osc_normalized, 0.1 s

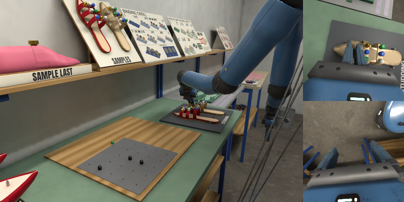R 101 -539 647, 0 0 -100, 0 100 0, 94. L 520 -256 889, 3 -65 -76, -100 -4 0, 12. Base. Camera 82 894 1243, 51 -81 -28, -85 -53 0

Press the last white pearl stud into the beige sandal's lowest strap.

[0.000, 0.000, 0.000, 0.000, 0.000, 0.000, -1.00, 0.000, 0.000, 0.000, 0.000, 0.000, 0.000, 0.47, 0.000, 0.000, 0.000]
